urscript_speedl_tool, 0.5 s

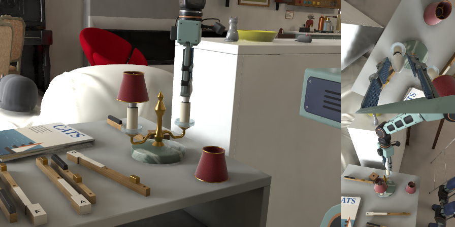R 54 197 1139, 0 100 -1, -12 -1 -99, 49. Camera 384, 1 23 97, 100 -5 0

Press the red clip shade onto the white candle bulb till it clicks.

speedl(in_tool([0.001, 0.001, -0.075, 0.00, 0.00, -0.01]), a=5)
rq_move(165)
